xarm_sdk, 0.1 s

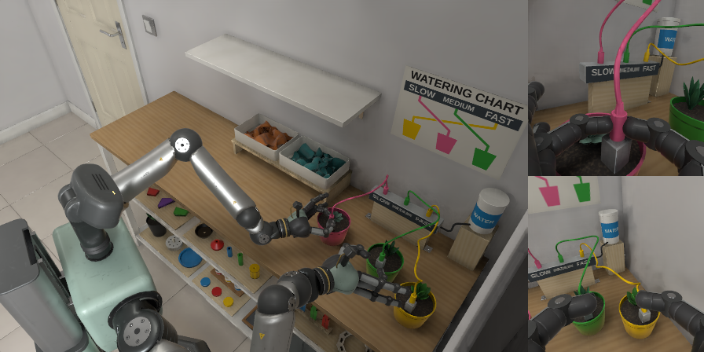R 602 -402 285, 97 -9 -22, -9 -100 0, 35, tips 0 -27 129, 23 103 129, 0 25 130, -23 102 129. L 711 -128 121, 95 -31 1, -31 -95 0, 7, tips 0 15 128, 23 -77 145, 0 -10 130, -23 -77 145. Base. Camera 86 -764 1107, 38 63 -68, 85 -53 -3
right.set_servo_cartesian([601.5, -402.2, 284.9, -179.4, -77.1, -5.8])
right.set_gripper_position(233)
right.move_thumb(0.0, -26.8, 129.0)
right.move_index(23.0, 102.5, 128.9)
right.move_middle(0.0, 25.5, 130.3)
right.move_ring(-23.0, 102.2, 129.3)
left.set_servo_cartesian([711.4, -128.2, 120.8, -10.0, -89.3, 171.7])
left.set_gripper_position(50)
left.move_thumb(0.0, 15.2, 128.5)
left.move_index(23.0, -77.4, 145.0)
left.move_middle(0.0, -10.0, 130.4)
left.move_ring(-23.0, -77.2, 145.5)
base.move(0.0, 0.0, 0.0)

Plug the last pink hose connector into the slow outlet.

right.set_servo_cartesian([602.2, -402.3, 284.5, -179.4, -77.0, -5.8])
right.set_gripper_position(234)
right.move_thumb(0.0, -26.7, 129.1)
right.move_index(23.0, 102.0, 129.5)
right.move_middle(0.0, 26.4, 130.6)
right.move_ring(-23.0, 101.6, 129.6)
left.set_servo_cartesian([711.2, -128.2, 113.7, -17.6, -89.4, 179.2])
left.set_gripper_position(0)
left.move_thumb(0.0, 5.1, 122.5)
left.move_index(23.0, -77.5, 144.9)
left.move_middle(0.0, 6.9, 118.6)
left.move_ring(-23.0, -77.1, 145.5)
base.move(0.0, -0.1, 0.0)
